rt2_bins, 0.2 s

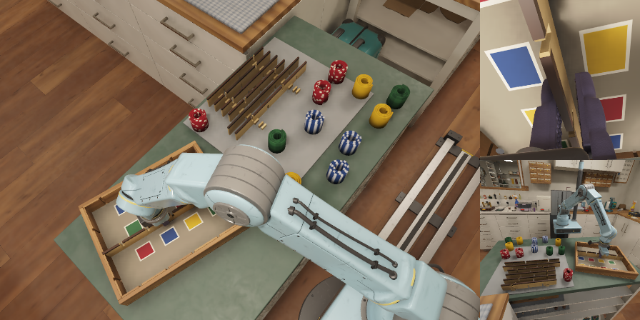R 629 190 38, 0 0 -100, 96 -29 0, 12. Base. Camera 260 213 910, 34 -29 -89, -75 -66 -7

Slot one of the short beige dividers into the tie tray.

0 128 128 128 128 128 128 189 128 128 128
